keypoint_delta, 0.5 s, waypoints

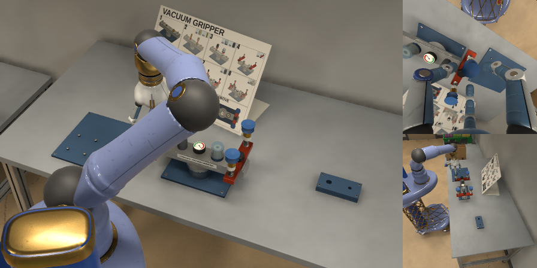R -120 934 1038, -2 100 2, -91 -3 41, 54, tips 0 -35 147, 31 18 147, -30 18 147. Base. Camera 1145, 1 68 73, 100 -1 0

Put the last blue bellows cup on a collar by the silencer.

R475458496506501497492500504t500494500i504502500m496502500
